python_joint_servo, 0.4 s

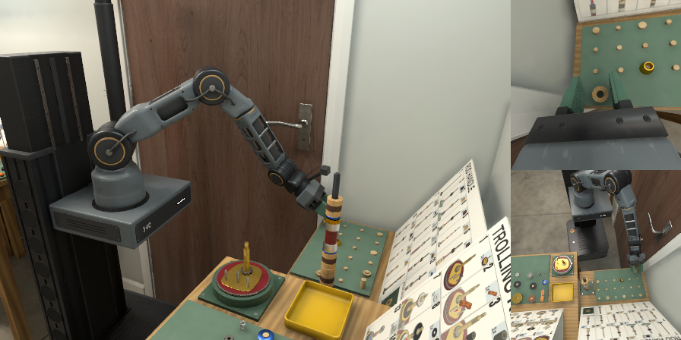R joints -32 53 94 -126 31 -32, 627 255 53, 83 1 -56, 2 -100 0, 41. Torso joints 430. Base. Camera 761 -742 567, -33 87 -37, 93 36 1
arm.servo_j([-0.551, 0.933, 1.647, -2.201, 0.548, -0.550])
arm.gripper.move(0.041)
torso.move(0.430)
base.move(0.000, 0.000, 0.000)

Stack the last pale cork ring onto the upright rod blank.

arm.servo_j([-0.550, 0.970, 1.639, -2.240, 0.566, -0.505])
